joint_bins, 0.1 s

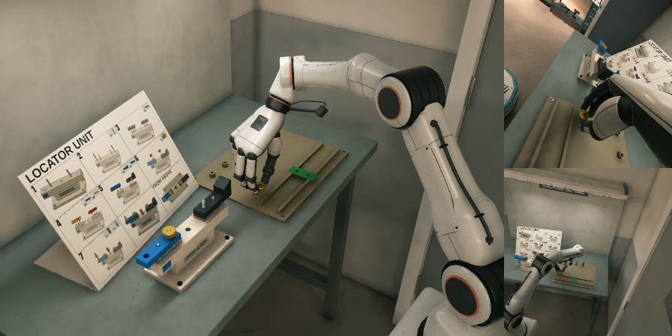R joints 22 40 72 7 97 -145, 661 -105 51, 0 0 -100, 11 99 0, 18, tips 21 47 176, 34 91 178, 8 83 177, -14 58 85, -30 57 77. Torso joints 455. Camera -33 748 882, 52 -62 -58, -76 -65 0

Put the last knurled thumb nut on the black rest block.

128 128 128 128 128 128 5 128 130 127 128 127 128 128 126 127 128 128 127 128 128 127 128
